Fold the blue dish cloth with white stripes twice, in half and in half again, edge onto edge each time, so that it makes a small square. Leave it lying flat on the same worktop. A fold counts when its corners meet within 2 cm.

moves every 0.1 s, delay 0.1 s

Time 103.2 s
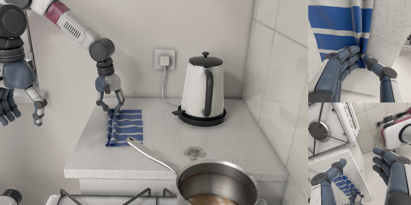C525 R418584410500600500405500530060t500460645i523538647m500538647r477538647e368526348 L460623499510599501401510497010t500516645i523491647m500488647r477490647e389522513

L499500500t500495500i500507499m500506499r500506499
Lt500495500m500506499r500506499
Lt500494499m500506499
Lt500494500
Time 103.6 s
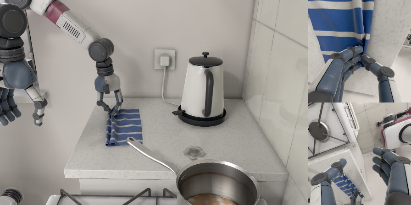C525 R418584410500600500405500530060t500460645i523538647m500538647r477538647e368526348 L460623499511599501401511497000t500511645i523499647m500494647r477498647e389521513

Lt500497499m500503499r500501500
Lt500493497i500503499m500506497r500502499
Lt500492496m500507497r500503499
Li500503499
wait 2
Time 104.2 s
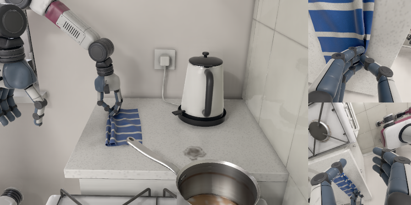C525 R418584410500600500405500530060t500460645i523538647m500538647r477538647e368526348 L460623499511599501401511497000t500509646i523501646m500493648r477501646e389521513

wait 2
L500499500t500495498i500499500m500506498r500499500
L500497500t500501499i500492501m500499498r500491501
L500495500t500509499i500482501m500491498r500482501
L500493500t500513500i500485500m500487499r500484500
L501490500500501500500i500485500r500485500
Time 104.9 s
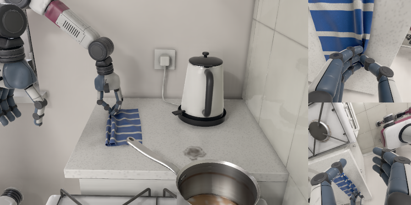C525 R418584410500600500405500530060t500460645i523538647m500538647r477538647e368526348 L460622499511599501401511497002t500510645i523495646m500491647r477495646e388521513

L501488499500502500500
L502487497500504500500
L503488495501508501500
L505491491502515501500
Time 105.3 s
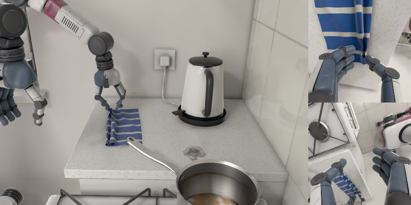C525 R418584410500600500405501530060t500460645i523538647m500538647r477538647e368526348 L460617498511599500401511500024t500521645i523481646m500480647r477481646e387519514

L506494486502523502500
L507496482502531502500
L508497481502535503500
L508497480502536503500
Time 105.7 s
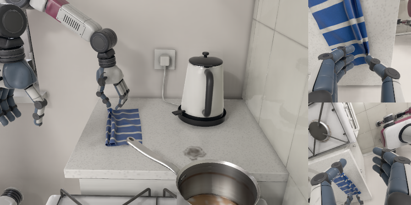C525 R418584410500600500405500530060t500460645i523538647m500538647r477538647e368526348 L462614494509600500404508525024t500522645i523480647m500480647r477480646e389521514

L508498480502536503500
L509498479502538502500
L509499478501539502500
L509500478501538503500
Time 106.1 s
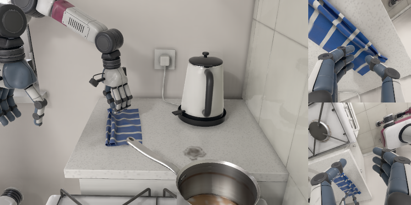C525 R418584410501600500405501530060t500460645i523538647m500538647r477538647e368526348 L465612485505600500430503571024t500522645i523480647m500480647r477480646e394528514

L509500480501536503500
L507500484500529502500
L504500489500521501500
L502500494500511500500
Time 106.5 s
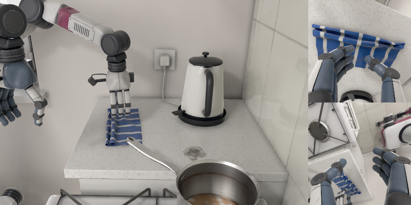C525 R418584410500600500405501530060t500460645i523538647m500538647r477538647e368526348 L469612476500600500481500598024t500522645i523480647m500480647r477480646e400536511

hold
L500500500
hold
hold
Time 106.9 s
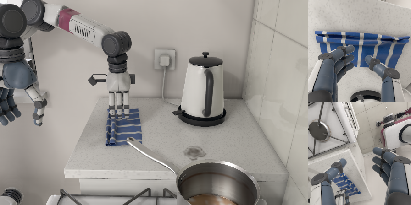C525 R418584410500600500405501530060t500460645i523538647m500538647r477538647e368526348 L470612474500600500491500600024t500522645i523480647m500480647r477480646e400537510

hold
L500504501t500508499i500492500m500492499r500492500
L500507502499500500500t500516499i500484500m500484499r500484500
L499510502499501500500t500517500i500484500m500484500r500484500
L500512502t500512500i500489500
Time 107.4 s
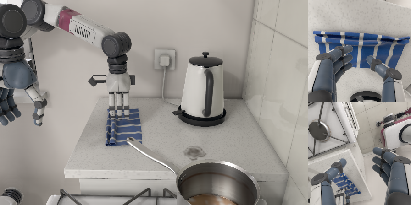C525 R418584410500600500405500530060t500460645i523538647m500538647r477538647e368526348 L469614475500600499491501600037t500528645i523473647m500473646r477473647e401538511

L500513502
L500514501
L500513501
L500512500
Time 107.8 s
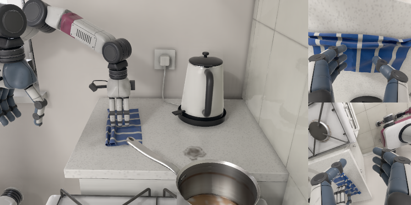C525 R418584410500600500405500530060t500460645i523538647m500538647r477538647e368526348 L469619475500600499492501600059t500539645i523463647m500463647r477463646e402539511

L500507500
hold
hold
hold
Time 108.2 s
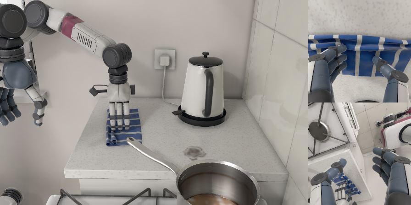C525 R418584410500600500405500530060t500460645i523538647m500538647r477538647e368526348 L469622475500600499492501600059t500539645i523462647m500463647r477463646e402540511

L500501500
L500504500
L500506500
L500506500
L500506500
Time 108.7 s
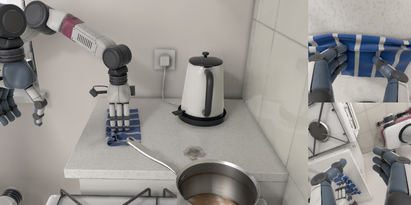C525 R418584410500600500405501530060t500460645i523538647m500538647r477538647e368526348 L469623475500600499492501600059t500539645i523463646m500463647r477463646e402541512

Li500499500m500499500
L500505500
hold
L500504500i500499501
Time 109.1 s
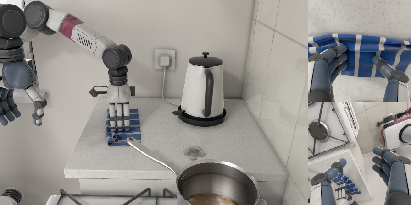C525 R418585410500600500405500530060t500460645i523538647m500538647r477538647e368526348 L469623475500600499492501600059t500540645i523463646m500462647r477463646e402541511

Li500498501m500499500
hold
Lr500499501
L500504500500500500500
Lt500495500i500504500m500505500r500505500
Li500505500
L500503500m500505500r500505500
Lt500495500i500505500m500505500r500505500
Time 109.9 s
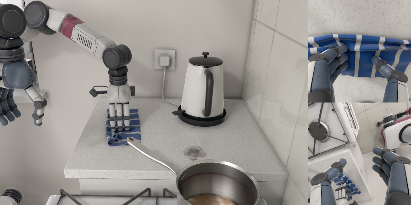C525 R418584410500600500405500530060t500460645i523538647m500538647r477538647e368526348 L469623475500600499492501600054t500537645i523465646m500466647r477466647e402541512

Lt500495500i500505500m500505500r500505500
Li500505500m500505500r500505500
Lt500495500i500505500m500505500r500505500
Li500504500m500505500r500505500
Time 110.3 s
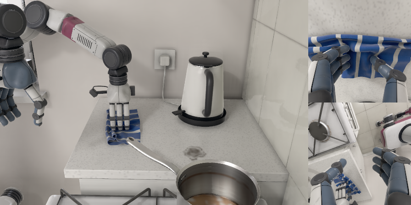C525 R418584410501600500405501530060t500460645i523538647m500538647r477538647e368526348 L469623475500600499492501600046t500534645i523469646m500470647r477471647e402541512

Lt500495500i500504500m500505500r500505500
Li500504500m500505500r500505500
Lt500495500i500504500m500505500r500505500
Li500504500m500505500r500505500
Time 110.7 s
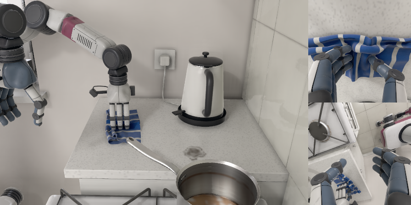C525 R418584410501600500405501530060t500460645i523538647m500538647r477538647e368526348 L469623475500600499492501600036t500530645i523474646m500476647r477476647e402541512

Lt500496500i500504500m500505500r500505500
Lt500496500i500504500m500505500r500505500
Lt500496500i500504500m500505500r500505500
L500504500t500496500i500504500m500505500r500505500
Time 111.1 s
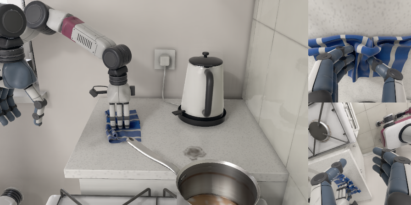C525 R418584410501600500405501530060t500460645i523538647m500538647r477538647e368526348 L469623475500600499492501600027t500526645i523478646m500481647r477482647e402541512

Lt500496500i500504500m500505500r500505500
Lt500496501i500503501m500505500r500505500
L500503500t500496501i500503501m500505500r500505500
Lt500496500i500504500m500505500r500505500
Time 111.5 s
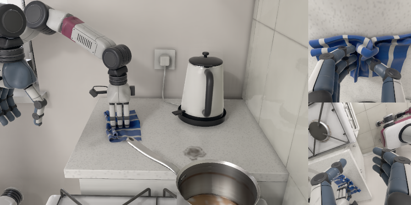C525 R418584410501600500405501530060t500460645i523538647m500538647r477538647e368526348 L469623475500600499492501600018t500522645i523483646m500487647r477488647e402541512

Lt500495500i500505500m500505500r500505500
Lt500495500i500505500m500505500r500505500
Lt500495500i500504500m500506500r500505500
Lt500495500i500504500m500506500r500505500
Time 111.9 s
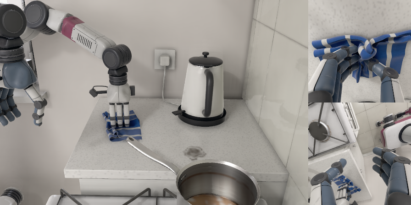C525 R418584410501600500405501530060t500460645i523538647m500538647r477538647e368526348 L469623475500600499492501600008t500518645i523488646m500492647r477493647e402541512

Lt500495500i500504500m500506500r500505500
Lt500495500i500504501m500506500r500505500
Lt500499499i500504500m500502499
Lt500499499i500505500
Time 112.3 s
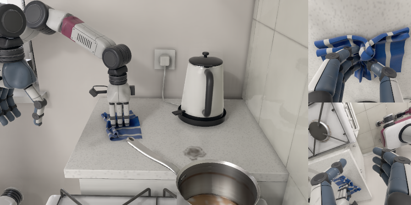C525 R418584410501600500405501530060t500460645i523538647m500538647r477538647e368526348 L469623475500600499492501600003t500516646i523492647m500495648r477498647e402540512

Li500506500
Li500505500
Lt500497499i500500499m500503499r500502499
Lt500494498i500501499m500505498r500504498
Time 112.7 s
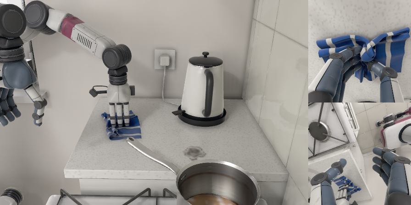C525 R418584410501600500405501530060t500460645i523538647m500538647r477538647e368526348 L469623475500600499492501600004t500517645i523498647m500495647r477499647e402540512

Lt500492498i500501499
Lt500492497i500502499r500504498
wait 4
L501496500
L501491500
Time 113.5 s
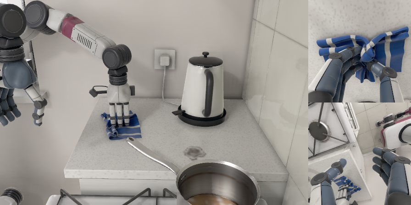C525 R418584410501600500405501530060t500460645i523538647m500538647r477538647e368526348 L469623475500600499492501600003t500515645i523498646m500495647r477500646e402540512

L501483499
L500476498
L500469493499500500500
L501465487497500500500t500494498
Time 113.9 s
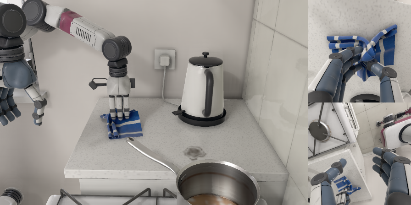C525 R418584410501600500405501530060t500460645i523538647m500538647r477538647e368526348 L470616475500600499492501600003t500515645i523498645m500495647r477501646e401538511

L502465480496500500500
L503468474495500499500
L503473466495500498500
L503479461495500497500
